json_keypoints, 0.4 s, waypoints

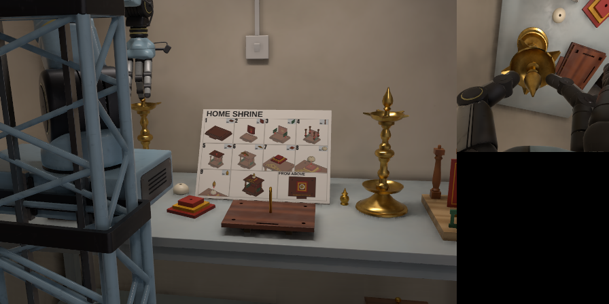R 777 225 328, 0 0 -100, -95 -31 0, 43, tips 0 -34 176, 30 115 165, 0 32 178, -30 116 164. Camera -702 -481 521, 93 26 -25, 26 -96 -2
{"arm": {"points": [777.4, 224.3, 448.3, 806.8, 234.3, 328.2, 747.2, 215.0, 328.4], "thumb": [0.0, -34.0, 175.7], "index": [30.3, 115.0, 165.0], "middle": [0.0, 31.9, 177.8], "ring": [-30.3, 115.8, 164.0]}}

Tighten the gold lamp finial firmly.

{"arm": {"points": [777.9, 224.6, 448.7, 807.1, 236.1, 328.6, 747.9, 213.7, 328.8], "thumb": [0.0, -34.1, 175.6], "index": [30.3, 124.1, 157.9], "middle": [0.0, 32.2, 177.8], "ring": [-30.3, 124.6, 157.0]}}
